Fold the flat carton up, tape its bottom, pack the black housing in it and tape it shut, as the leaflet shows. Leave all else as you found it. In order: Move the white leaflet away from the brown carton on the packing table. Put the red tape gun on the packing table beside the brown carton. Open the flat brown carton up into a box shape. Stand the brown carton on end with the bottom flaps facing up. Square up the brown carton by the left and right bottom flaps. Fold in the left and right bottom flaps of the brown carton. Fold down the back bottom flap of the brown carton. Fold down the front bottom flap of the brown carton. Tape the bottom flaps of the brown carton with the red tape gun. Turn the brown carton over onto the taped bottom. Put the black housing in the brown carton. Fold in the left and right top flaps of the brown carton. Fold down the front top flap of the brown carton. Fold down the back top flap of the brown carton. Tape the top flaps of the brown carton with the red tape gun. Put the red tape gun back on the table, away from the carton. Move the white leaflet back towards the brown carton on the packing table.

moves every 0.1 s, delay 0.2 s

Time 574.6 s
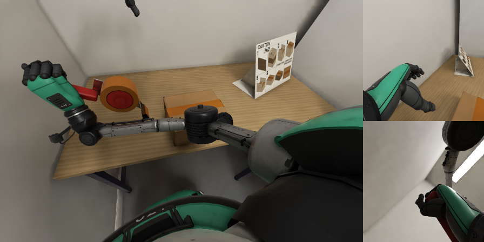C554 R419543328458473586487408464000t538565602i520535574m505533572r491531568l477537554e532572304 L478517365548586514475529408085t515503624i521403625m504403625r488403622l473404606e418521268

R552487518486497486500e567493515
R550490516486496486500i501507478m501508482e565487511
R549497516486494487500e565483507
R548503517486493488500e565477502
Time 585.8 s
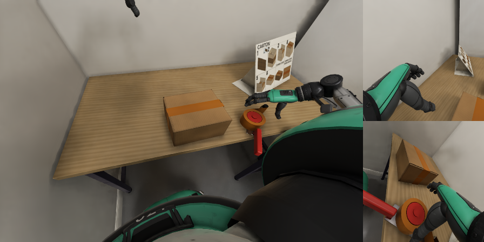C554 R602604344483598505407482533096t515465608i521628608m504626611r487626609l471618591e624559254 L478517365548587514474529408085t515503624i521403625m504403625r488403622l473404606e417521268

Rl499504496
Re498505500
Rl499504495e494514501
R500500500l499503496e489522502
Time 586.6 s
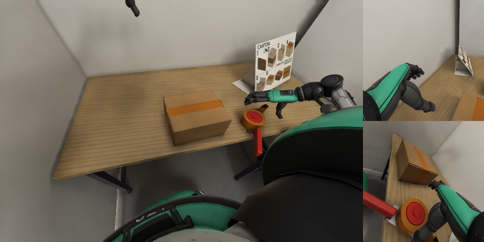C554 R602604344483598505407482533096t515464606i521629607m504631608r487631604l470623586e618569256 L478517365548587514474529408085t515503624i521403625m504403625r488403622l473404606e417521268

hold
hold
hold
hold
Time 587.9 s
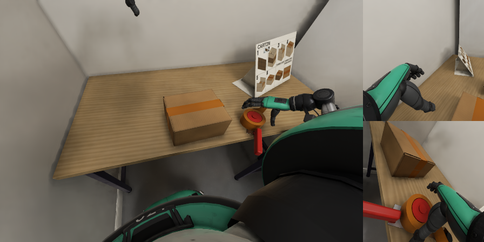C554 R601615344486599509419483556096t515471613i521622613m504624613r487624611l471619590e610580249 L478517365548587514474529408085t515503624i521403625m504403625r488403622l473404606e417521268

R500513499t500512506i500493504m500496502
Rt500497498i500503499m500501500
Rt500497499i500504499m500502500
Rt500490494i500506497m500503499
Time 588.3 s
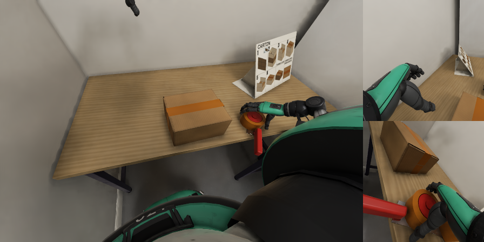C554 R601621343486599510419483556096t515479617i521617616m504620615r487624611l471619590e609582248 L478517365548587514474529408085t515503624i521403625m504403625r488403622l473404606e417521268

Rt500496498i500499501m500499502r500496503l501497503
Rt500503502i500492506m500493506r500491506l501492507
Rt500510506i500488508m500488508r500487508l500488509
Rt500509506i500487508m500487508r500487508l500489508
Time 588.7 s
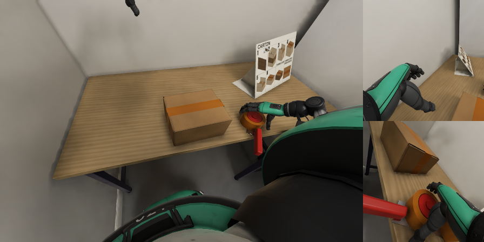C554 R601621343486599510419483556096t515472614i521619616m504620617r487620614l472615594e609582248 L478517365548587514474529408085t515503624i521403625m504403625r488403622l473404606e417521268

Rt500507504i500487506m500487505r500488505l500490507
R500500500t500504502i500500499m500500499r500488502l500491506
Rt500507503i500495502m500499500r500496500l500498502
Rt500501499i500496502r500499500
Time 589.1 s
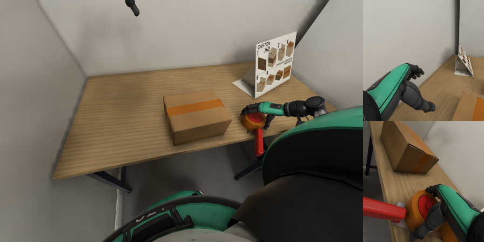C554 R601620343486598510419483556096t515482620i521608623m504607624r487604621l472601604e609582248 L478517365548587514474529408085t515503624i521403625m504403625r488403622l473404606e417521268

Rt500503500i500491504m500494503r500497501l501500500
Rt500505501i500489504m500494502l500499501
Rt500502500i500492503m500496501r500498500
hold
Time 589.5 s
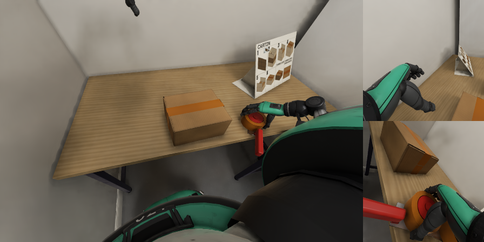C554 R601620343486598510419482556096t515485620i521607624m504604626r487601622l472600605e609582248 L478517365548587514474529408085t515503624i521403625m504403625r488403622l473404606e417521268

hold
R501500499t500502501i500494502m500499500r500499500
R501499499r500498500
R501498500
R501497500
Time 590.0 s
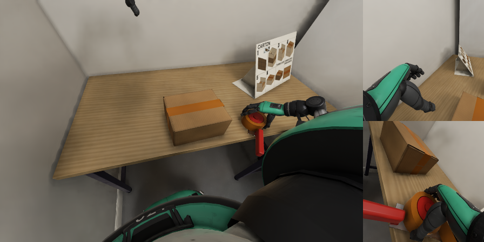C554 R601620343486598510419482556096t515484620i521606624m504603625r487600621l472599605e609582248 L478517365548587514474529408085t515503624i521403625m504403625r488403622l473404606e417521268

R501493500t499504501i500497501
R501490500
R500487500t499506502i499498501m500497500r501498500l500499501
R499486499t498507502r501497501
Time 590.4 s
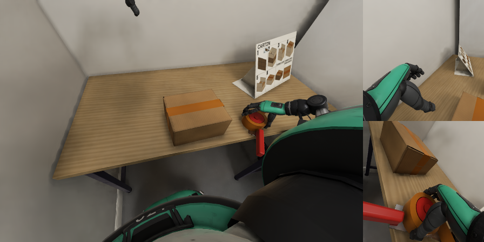C554 R601618343486599510419483556096t516485620i521603625m504603625r487600621l472599605e609581248 L478517365548587514474529408085t515503624i521403625m504403625r488403622l473404606e417521268

R498490499i500495501m500496500
R499496500t500506502i500493501m500496500r500498500l500499501
Rt501506502i500493501m500496500r500499500
R500500500t501508502i500495500m500496500l500499501
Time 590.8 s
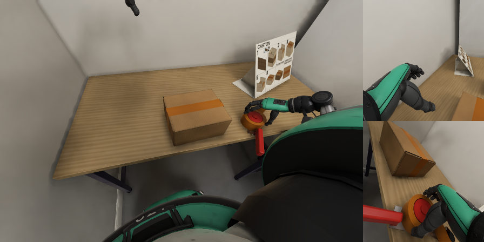C554 R601614343486599510419483556091t515491623i521595627m504599625r488597622l472597606e610581248 L478517365548587514474529408085t515503624i521403625m504403625r488403622l473404606e417521268

Rt500509502i500495500m500496500r500499500l500498501
Rt500516504i500489499m500490500l501494503
Rt500516504i500489499m500490500l500492502
Rt500515502i500492499r500498500
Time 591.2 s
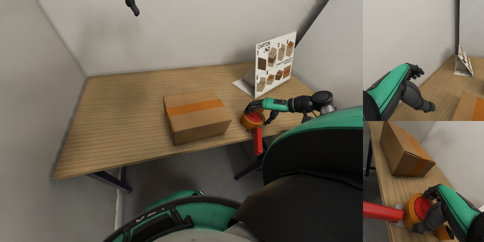C554 R601614343486599510419483556070t515502626i520585626m504590625r488596622l473591608e610581248 L478517365548587514474529408085t515503624i521403625m504403625r488403622l473404606e417521268

Rt501512499i500494499m500495499l500495500
R500499500t501511498i500495499m500495499r500498500l500496500
R499489499t500508498i500495499m500493499r500498500l500496500
R499477496t500509499i500495500m500493500l500495500
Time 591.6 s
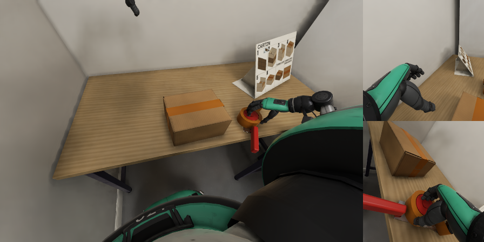C554 R601614343486598510419483556053t516513626i520577625m504585625r488594622l473584609e610581248 L478517365548587514474529408085t515503624i521403625m504403625r488403622l473404606e417521268

R497476487499496498500t500511497i500492499m500491499r500498500l500493500
R495485475497491495500t499493499i501507501m500502501r499489500l500503500
R501501503500501501500t499488500i501512501m500506501r499492500l501505500
Rt499489500m500506501
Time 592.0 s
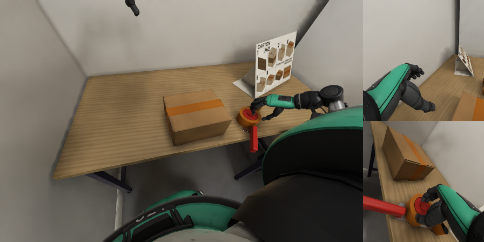C554 R600606338489599508415486551038t516521624i521572625m504577624r488589622l472580609e612579245 L478517365548587514474529408085t515503624i521403625m504403625r488403622l473404606e417521268

Ri500504500l500503500
hold
hold
R494499482499494496500t500498500i500502500m500502500r500501500l500502500
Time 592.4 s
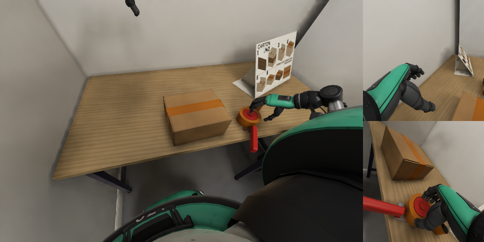C554 R600608341486599509418483555058t515510624i521583626m504583625r487584622l473586609e611579247 L478517365548587514474529408085t515503624i521403625m504403625r488403622l473404606e417521267

R489500466497489493500
R486499458496486491500r500501500
R486500459496486492500
R489505467496488493500
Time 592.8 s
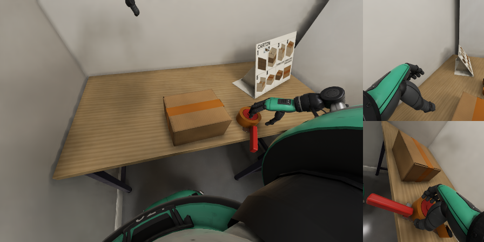C554 R597607330493600505411492545061t515509624i521585626m504585625r487585622l473588609e611578240 L478517365548587514474529408085t515503624i521403625m504403625r488403622l473404606e417521268

R492513477496491495500
R495521489
R498528497
R500531500
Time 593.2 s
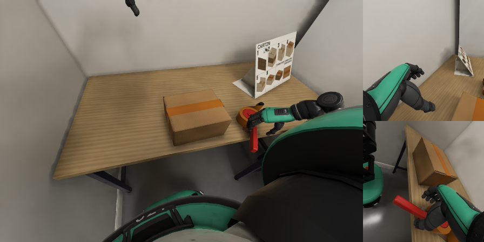C554 R594614320501600500406501533061t515509624i521585626m504585625r487585622l473588609e611577234 L478517365548587514474529408085t515503624i521403625m504403625r488403622l473404606e417521268

R501528500
R501517500
R500506500
hold
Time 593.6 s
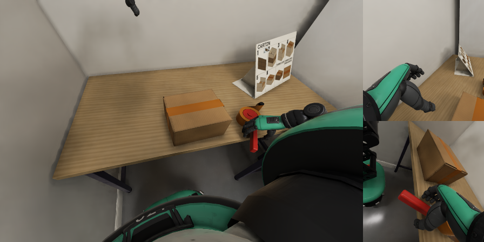C554 R594623320500600500406500533061t515509624i521585626m504585625r487585622l473588609e609579233 L478517365548587514474529408085t515503624i521403625m504403625r488403622l473404606e417521268

hold
R500500499t500506500i500496500m500495500r500495500l500495500
hold
Ri500496500m500495500r500495500l500495500
Rt500504500i500495500m500495500r500495500l500495500
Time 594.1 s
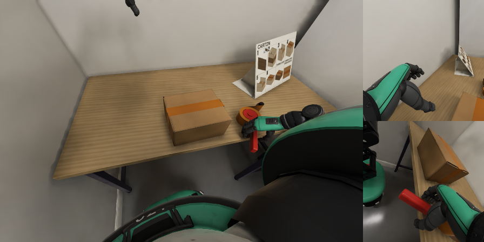C554 R594624320501600500406500533056t515512624i521583626m504582625r487583622l473584609e609579233 L478517365548587514474529408085t515503624i521403625m504403625r488403622l473404606e417521268

Rt500504500i500495500m500495500r500495500l500495500
Rt500504500i500495500m500495500r500495500l500495500
Rt500504500i500494500m500495500r500495500l500495500
Rt500504500i500494500m500495500r500495500l500495500
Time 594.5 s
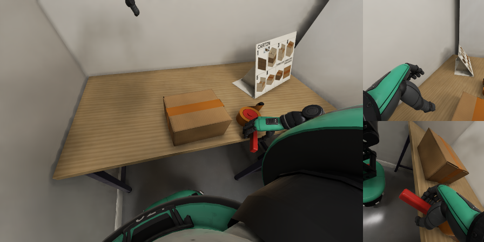C554 R594624320501600500406500533044t515517624i521577626m504576625r487576622l473578609e609579233 L478517365548587514474529408085t515503624i521403625m504403625r488403622l473404606e417521268

Rt500504500i500494500m500495500r500494500l500495500
Rt500504500i500494500m500495500r500494500l500495500
Rt500504500i500494500m500495500r500494500l500495500
Rt500504500i500494500m500495500r500494500l500495500
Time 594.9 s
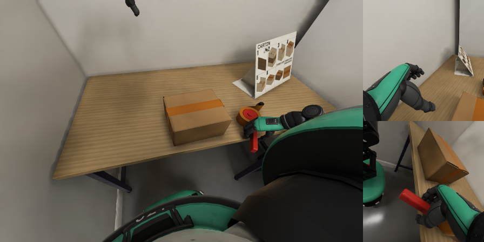C554 R594624320501600500406500533033t515522624i521570626m504570625r487569622l473572609e609579233 L478517365548587514474529408085t515503624i521403625m504403625r488403622l473404606e417521268

Rt500504500i500494500m500495500r500494500l500495500
Rt500505500i500494500m500495500r500499500l500495500
Rt500505500i500493500m500495500l500495500
Rt500501500i500498500m500494500l500495500
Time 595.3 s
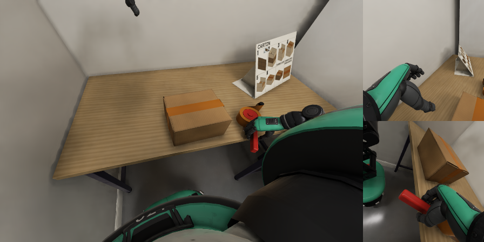C554 R594624320501600500406500533021t515526624i521562626m504563626r487563622l472565609e609579233 L478517365548587514474529408085t515503624i521403625m504403625r488403622l473404606e417521268

Rt501517495i499490496m500496498r501497499l500494500
Rt504534486i499482492m501493495r501495498
Rt506546477i499476489m501489494r501494498l501497499
Rt506544478l501496499
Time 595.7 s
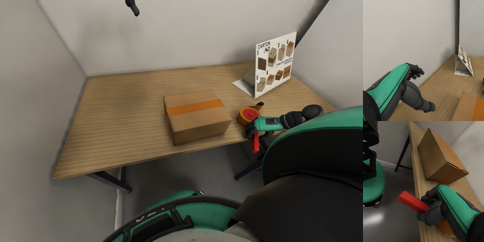C554 R594624320501600500406500533017t515527625i521559626m504560626r488562621l472560610e609579233 L478517365548587514474529408085t515503624i521403625m504403625r488403622l473404606e417521268

R500499500500500500500t505544477i499474488m500488494
hold
Ri501472487
R500499500
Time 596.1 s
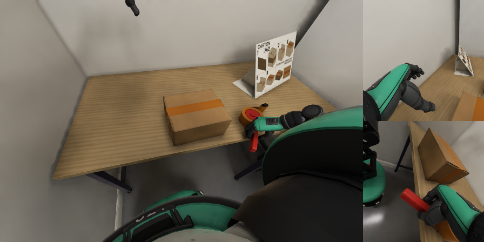C554 R594624320501600500405500533015t516530624i521561626m504560625r488559621l473557609e609579233 L478517365548587514474529408085t515503624i521403625m504403625r488403622l473404606e417521268

hold
R500499500
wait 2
R500491501
R501482502
R504470506
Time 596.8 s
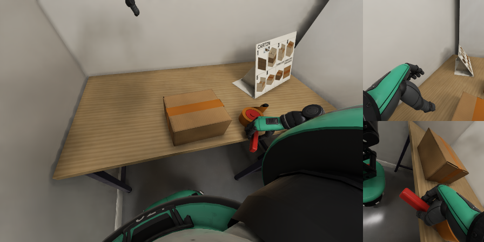C554 R594623320500600500406500533015t517530624i522560626m504560625r488559621l473557609e609579234 L478517365548587514474529408085t515503624i521403625m504403625r488403622l473404606e417521268

R506460510t502542478m501488496
R507451515
R507448519
R509450524
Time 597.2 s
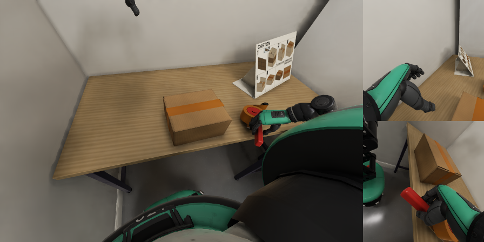C554 R596610323501600500405501533015t518530624i522560626m504560626r488560621l472558610e613576239 L478517365548587514474529408085t515503624i521403625m504403625r488403622l473404606e417521268

R510454529t501542478i497473487m500487493l500498500e516479534
R510458532
R509462530
R506475519
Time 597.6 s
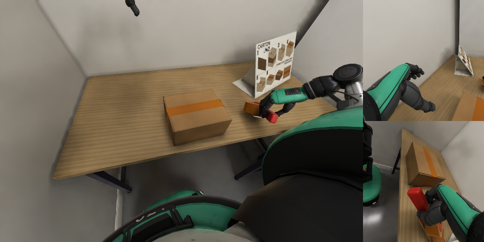C554 R600589336500600499405501532015t515530624i521560626m503561627r488562622l473555609e619568254 L478517365548587514474529408085t515503624i521403625m504403625r488403622l473404606e417521268

hold
hold
R500498499502500500500
hold
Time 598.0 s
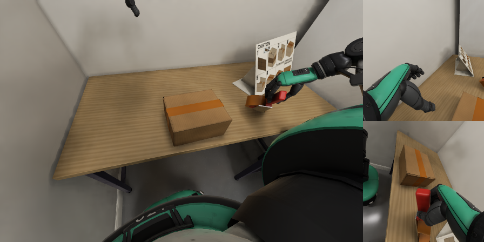C554 R602583340500600499405501533015t515530624i521560626m503561627r488562622l473555609e621564259 L478517365548587514474529408085t515503624i521403625m504403625r488403622l473404606e417521267

L500499499
R501494499m501486492r500494498e496503502 L500493499e505504503
R501485499502500500500e492501506 L500484498e512503505
R500476499e490495508 L501476498e516497505
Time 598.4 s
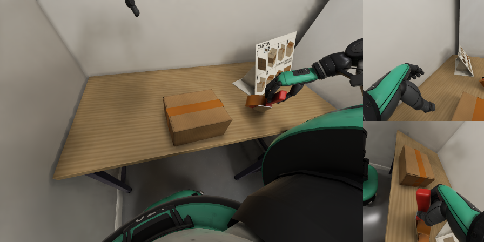C554 R602582340500600500405500533015t515530624i521560626m503561626r488562622l473555609e620565260 L478516365548587514475529408085t515503624i521403625m504403625r488403622l473404606e418522268

R500471499e491489509 L500472498501500500500e518490504
R500472498e492486508 L500474499e517487503
R500474499e494484506 L499477500e516485502
R499478500e494484505 L499481501e515486502
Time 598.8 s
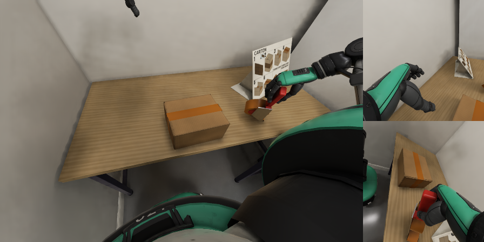C552 R601581343500600501405499532015t515530624i521560626m503561626r487561621l473555609e615570266 L477515367548586515474530408085t515503624i521403625m504403625r488403622l473404606e423527272

R499484501500500499500e493485503 L499487501499500500500e513490501
Re494493502 L499495501e511497501
Le506502501
hold
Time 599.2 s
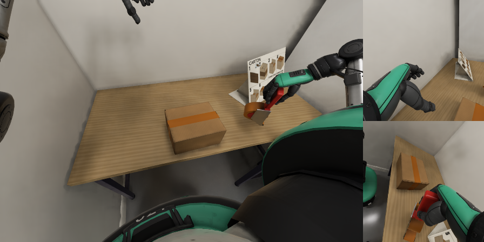C551 R600584346500600500405500532015t515530624i521560626m503561626r487561621l473555609e612575269 L476518370548586514474529408085t515503624i521403625m504403625r488403622l473404606e428533275

hold
hold
B500499501
B500495508
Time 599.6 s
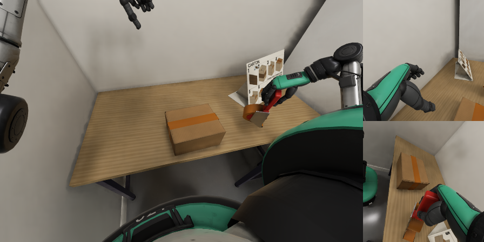C551 R600585346501600500405500533015t515530624i521560626m503561626r487561621l473555609e611575269 L476519371548587514474529408085t515503624i521403625m504403625r488403622l473404606e428534275

Rt504541479m502485492 B499488522
B498479537
B498471551
B498464562
